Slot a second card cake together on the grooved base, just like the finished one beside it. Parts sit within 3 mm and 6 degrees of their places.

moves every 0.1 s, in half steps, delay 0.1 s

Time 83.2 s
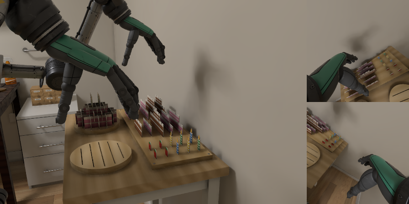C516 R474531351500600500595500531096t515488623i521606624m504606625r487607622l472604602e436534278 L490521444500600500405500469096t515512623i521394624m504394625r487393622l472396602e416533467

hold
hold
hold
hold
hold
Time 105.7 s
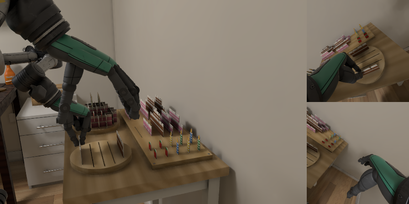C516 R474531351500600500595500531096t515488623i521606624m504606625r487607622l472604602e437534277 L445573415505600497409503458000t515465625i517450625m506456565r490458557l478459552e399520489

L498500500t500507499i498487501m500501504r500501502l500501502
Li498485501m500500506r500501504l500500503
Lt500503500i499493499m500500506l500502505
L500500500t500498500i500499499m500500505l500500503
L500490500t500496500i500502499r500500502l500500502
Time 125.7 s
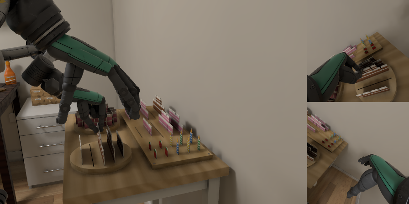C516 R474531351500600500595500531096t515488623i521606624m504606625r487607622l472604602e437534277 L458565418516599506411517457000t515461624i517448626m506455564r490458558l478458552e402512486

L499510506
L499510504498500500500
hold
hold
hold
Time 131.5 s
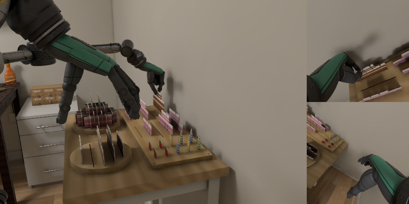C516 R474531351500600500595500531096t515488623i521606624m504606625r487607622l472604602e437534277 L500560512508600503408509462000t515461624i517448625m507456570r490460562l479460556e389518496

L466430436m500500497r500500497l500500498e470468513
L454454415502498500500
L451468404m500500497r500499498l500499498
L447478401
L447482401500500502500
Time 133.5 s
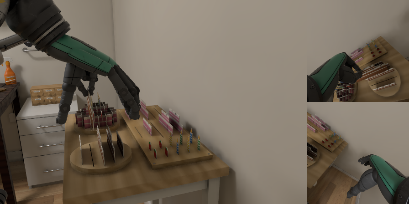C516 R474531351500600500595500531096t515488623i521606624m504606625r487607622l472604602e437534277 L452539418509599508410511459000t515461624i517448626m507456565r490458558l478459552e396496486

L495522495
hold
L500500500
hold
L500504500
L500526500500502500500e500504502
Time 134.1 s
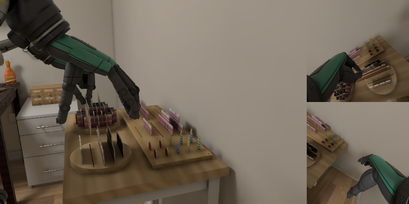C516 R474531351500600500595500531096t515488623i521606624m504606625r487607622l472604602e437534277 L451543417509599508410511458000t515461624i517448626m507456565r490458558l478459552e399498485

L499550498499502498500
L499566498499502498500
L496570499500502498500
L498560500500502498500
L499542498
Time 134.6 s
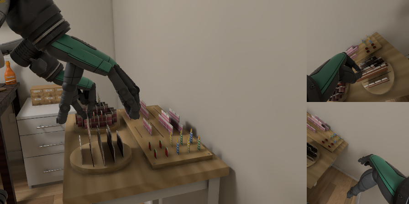C516 R474531351500600500595500531096t515488623i521606624m504606625r487607622l472604602e437534277 L451556417510599508409512460000t515461624i517448626m507456565r490458558l478459552e400503485

L500522500
hold
hold
hold
L498502500
L498506500e500496498
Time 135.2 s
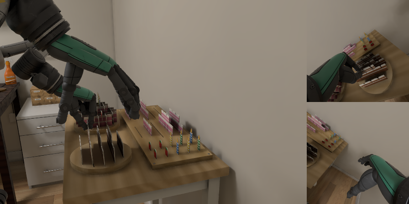C516 R474531351500600500595500531096t515488623i521606624m504606625r487607622l472604602e437534277 L451562417511599508409513460000t515461624i517448626m507456565r490458558l478459552e401506485

L500506500500498500500
L502504500
L504504501
L504504501
L504504501
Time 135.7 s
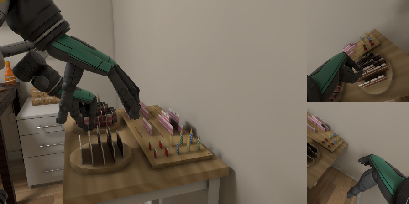C516 R474531351500600500595500531096t515488623i521606624m504606625r487607622l472604602e437534277 L451563417511599508410513459000t515461624i517448626m507456565r490458558l478459552e401506485

hold
L498502500
L496502499
hold
L498500500
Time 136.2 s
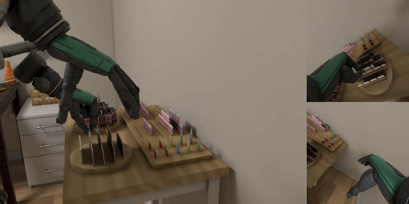C516 R474531351500600500595500531096t515488623i521606624m504606625r487607622l472604602e437534277 L451564417511599508410513459000t515461624i517448626m507456565r490458558l478459552e402506485

hold
hold
L501498494
L502500492499500498500
L499504496495500497500
L497508505491500496500
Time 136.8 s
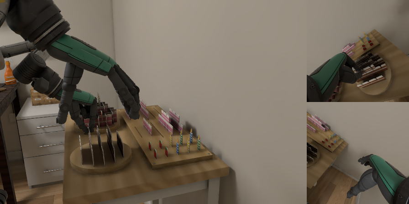C516 R474531351500600500595500531096t515488623i521606624m504606625r487607622l472604602e437534277 L451564416511599507410513459000t515461624i517448626m507456565r490458558l478459552e402507484

L498508510488500497500
L496508507490500498500
L497508505
L499510504
L500506502498500500500
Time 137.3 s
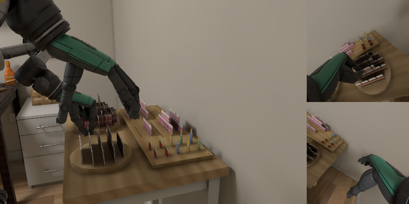C516 R474531351500600500595500531096t515488623i521606624m504606625r487607622l472604602e437534277 L451567417514599500410512458000t515461624i517448626m507456565r490458558l478459552e399509488

Lt501494498i502508497r499499499
hold
hold
Lt500495499i500506498
Lt500498500i500502500
Lt500501500i500499500
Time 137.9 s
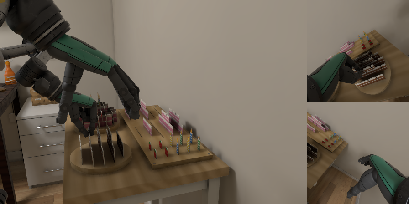C516 R474531351500600500595500531096t515488623i521606624m504606625r487607622l472604602e437534277 L451567417514599499410512458000t515461624i517448626m507456565r490458557l478459552e398510489

Li500499500
Lt500502499i499497500
Lt500502499i499496500
Lt500505500i499490500m500500502r500501501l500501501
Lt500505500i498485500m500501505r501502503l500501504
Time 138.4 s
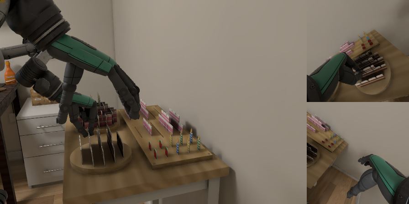C516 R474531351500600500595500531096t515488623i521606624m504606625r487607622l472604602e437534277 L451567417514599499410512458000t515464624i517448626m507456565r490458557l478459552e398510489

Lt500503500i499490499m500500506r501503504
Lt501500500i499498499m500500505r500501506l500500503
L500496500i500502500m500500504
L500480500r500499503l500500502
L501458504i500501500m499500502r500500502
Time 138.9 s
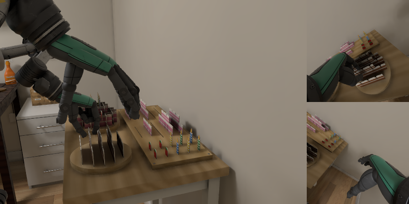C516 R474531351500600500595500531096t515488623i521606624m504606625r487607622l472604602e437534277 L451567417514599499410512458005t515468624i515438625m507457573r490460564l478459556e398510489

L502436517i500501500r500500502e474468514
L504426536m500500501l501501502e458468523
L509440566501502502500e435484540
L515466594e416502550
L518490607501502502500
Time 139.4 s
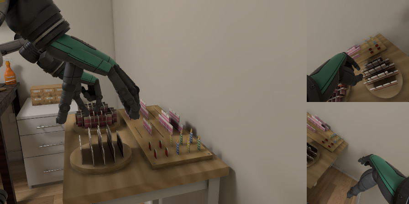C516 R474531351500600500595500531096t515488623i521606624m504606625r487607622l472604602e437534277 L452552427513599500410512459004t515467624i516439625m506457574r490460566l479461559e389504494

L519504609
L518510607
L516510605501500502500
L518510605
L518510607502502500500
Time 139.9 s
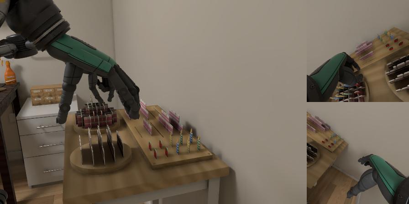C516 R474531351500600500595500531096t515488623i521606624m504606625r487607622l472604602e437534277 L457553456511599500409510460004t515467624i516439625m506457574r490460566l479461559e368511504

L517510609502502500500e451512507
L517510609e458506504
L520510607502500500500
L520512606503500503500
L520518606
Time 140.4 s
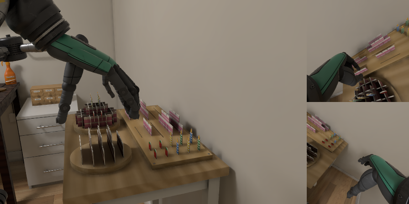C516 R474531351500600500595500531096t515488623i521606624m504606625r487607622l472604602e437534277 L462556485509600502408509461004t515467624i516439625m506457574r490460566l479461559e355514506

L517526601502502500500
L515546586
L511562566
L507568539
L503564515502500500500
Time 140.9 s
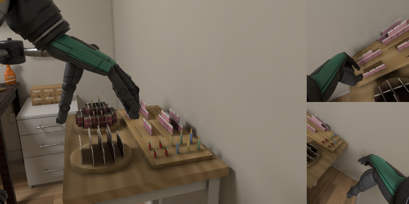C516 R474531351500600500595500531096t515488623i521606624m504606625r487607622l472604602e437534277 L466568507508600502408508462004t515467624i516439625m506457574r490460566l479461559e354518506

L500550500
L499534498
L499518498
hold
hold
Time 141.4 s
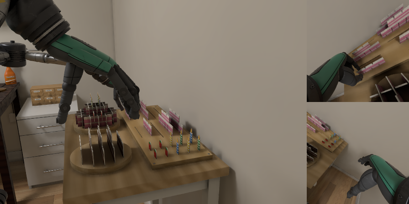C516 R474531351500600500595500531096t515488623i521606624m504606625r487607622l472604602e437534277 L466577508508600503408508462004t515467624i516439625m506457574r490460566l479461559e355520506

L500498500
Lt499499500i500503500
Lt500496500i501505500
Li501505500
Lt500496500i501505500
Lt499497500i500505500
Lt499497501i500505500
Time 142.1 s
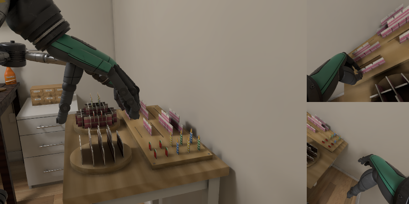C516 R474531351500600500595500531096t515488623i521606624m504606625r487607622l472604602e437534277 L466577508508600503408509462000t515464624i517445626m506457574r490460566l479461559e355520506

Lt500496500
L500492500t500499500
L498484500t501495498i501506498m500500499r500500499l500500499
L498468500t501492497i501508497m500500497r500500497l500500497
L499454498i501507498e494484501
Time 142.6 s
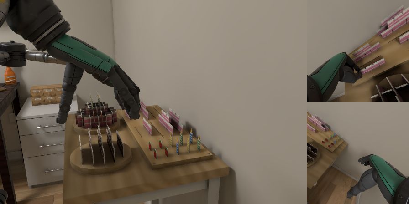C516 R474531351500600500595500531096t515488623i521606624m504606625r487607622l472604602e437534277 L466576508508600503408509462000t515462625i517449625m506457574r490460566l479461559e355520506

L499434487500506500500m500500497r500500497l501499498
L499424469498514500500t501492497i501504498m500500497r500500497l501499498
L502434439498526501500t501492497i501505498m500500497r500500497l501499498
L504454413498536501500t501495499m500500497r500500497l500500498
L507472399498542501500t501492498i501504498m500500497r500499498l500500498
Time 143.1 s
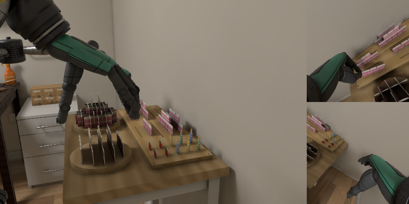C516 R474531351500600500595500531096t515488623i521606624m504606625r487607622l472604602e437534277 L466560501508600501404508472000t515461624i517452624m507457569r490460561l479459555e354516506

L508484395498546501500m500499498
L509490393496546501500t501493498i500502499r500498499e530488497
L509490393496544501500m500500501r500499501l500500501
L509488393496544501500m500500502l500500502
L509488393496546501500m500500503r500500502
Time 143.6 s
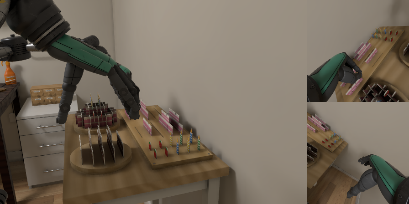C516 R474531351500600500595500531096t515488623i521606624m504606625r487607622l472604602e437535277 L468556473507600496401507511000t514462624i517452624m507456566r490458559l479459553e361514506

L508488395496546501500m500500502l500501501
L508488395496546501500
L508490395496544501500e562492480
L509488393496544501500l501500501e563488476
L507488393496544501500
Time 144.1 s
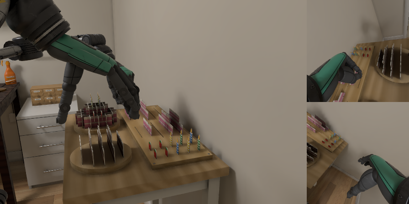C516 R474531351500600500595500531096t515488623i521606624m504606625r487607622l472604602e437534277 L471553445503600491414507550000t514462624i517452624m506456569r490459561l478460555e375513502

L507490393496544501500
L508492397496544501500r500501500
L509490401498542501500
L506496413498538501500e562502455
L503502427498530500500
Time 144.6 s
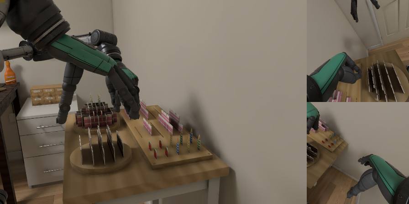C516 R474531351500600500595500531096t515488623i521606624m504606625r487607622l472604602e437534277 L473550417497599489440507580000t514462624i517452624m506456569r490459561l479460556e394513492

L501514451498520500500
L500524475498512500500
L500518492
hold
L500500500
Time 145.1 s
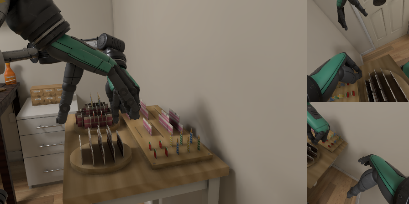C516 R474531351500600500595500531096t515488623i521606624m504606625r487607622l472604602e437534277 L473554406495599488455508589000t514462624i517452624m506456569r490459561l479460556e402515486

hold
hold
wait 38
L497500528500488500500t502493499i500501500m500500501
L494502560502476500500t502497499i500497501m500500502r500500502l500500501
L492502586502464499500t501502500i498488502m500500504l500500502e439488547
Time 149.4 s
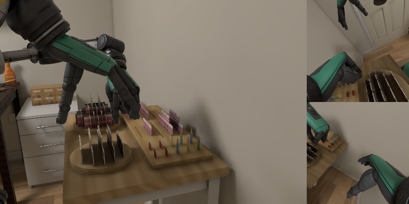C516 R474531351500600500595500531096t515488623i521606624m504606625r487607622l472604602e437534277 L473554407495599488452508587000t514462625i517452625m506456569r490459561l479460556e401515487

L493502599502458499500t501506500i498487502m500500504r499499503e429486549
L491502607502454499500t501505500i498488501r500500502l500500502e423488546
L491504607502454499500i499491500r500500502
L491506607504456499500
L491506607504456501500i500498499r500501501l500501501
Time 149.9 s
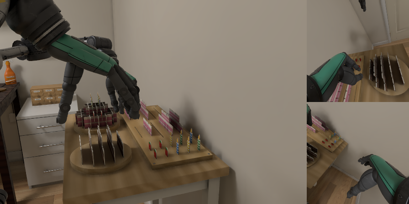C516 R474531351500600500595500531096t515488623i521606624m504606625r487607622l472604602e437534277 L471555433501599489423508564003t515466624i515440628m506456574r490459565l479460559e382513499

L491504607504456501500i500501499
L491504607504454499500
L492504605504454499500e448498512
L492504605504456499500e448498510
L492504605504456499500e459504507
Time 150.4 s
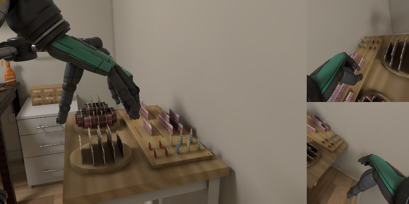C516 R474531351500600500595500531096t515488623i521606624m504606625r487607622l472604602e437534277 L469556462505600493404507527004t515467624i515440626m507456574r490460566l479461560e366514505

L491504607504454499500e462504505
L491502607504454499500
L491502607504456499500
L492510605504456501500
L494516601504456499500
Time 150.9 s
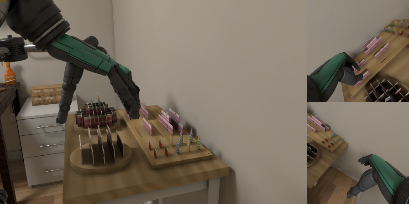C516 R474531351500600500595500531096t515488623i521606624m504606625r487607622l472604602e437534277 L467557490508600499401508487004t515467624i515440626m507456574r490460566l479461560e356515506

L497540575504466499500
L497564547502480500500
L499572520502490500500
L501564506
L500550500
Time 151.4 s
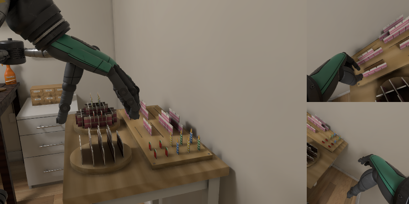C516 R474531351500600500595500531096t515488623i521606624m504606625r487607622l472604602e437534277 L466569508508600503408508462004t515467624i515440626m507456574r490460566l479461560e355518506

L500534500
L500518500
hold
hold
hold
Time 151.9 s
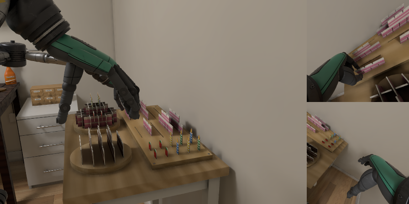C516 R474531351500600500595500531096t515488623i521606624m504606625r487607622l472604602e437534277 L466577508508600503408508462004t515467624i515440626m507456574r490460566l479461560e355520506

L500494498506500501500e506490499
L503490497512502503500
L503486495514502503500
L501490494514500503500
hold
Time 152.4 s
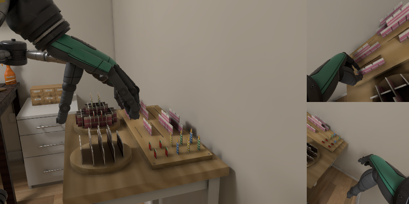C516 R474531351500600500595500531096t515488623i521606624m504606625r487607622l472604602e437534277 L467575507506599511407510463004t515467624i515440626m507456574r490460566l479461560e357518506

L500498500504500501500
hold
hold
L500498500t500497500i501504500
Lt500495500i501506500
Lt500495500i501506500
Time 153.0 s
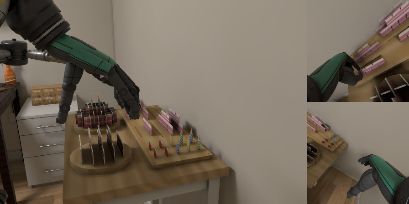C516 R474531351500600500595500531096t515488623i521606624m504606625r487607622l472604602e437534277 L467575507505599514407510464003t515466624i516440626m507456574r490460566l479461560e358518506

Lt500495500i501506500
Lt500495500i501505499
L500494500t500498499i500503499
L500488500t500494497i500506497m500500499r500499499l500499498
L500482500t501491496i501509496m500500497r500500497l501500497
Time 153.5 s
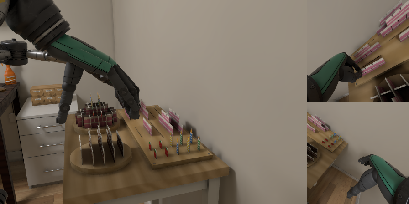C516 R474531351500600500595500531096t515488623i521606624m504606625r487607622l472604602e437534277 L467574507505599514407510464000t515461625i517447626m507456574r490460566l479461560e358518506

L498480500l501499497
L498480500m500500497r500500497l501499497
L500480502m500500497r500500497
L500486502m500500497r500500497l500500498
Lm500500497r500500497l500500498
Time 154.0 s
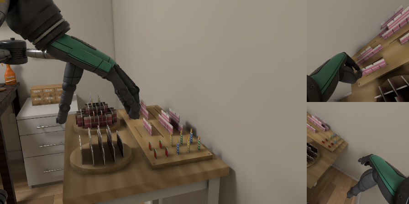C516 R474531351500600500595500531096t515488623i521606624m504606625r487607622l472604602e437534277 L467570508506599514407510464000t515460624i517448625m507456570r490460562l479460556e357517506

hold
Lm500500497r500499497l500499498
hold
Lm500500497l500499498
Lr499499499
L500494498
L500484498
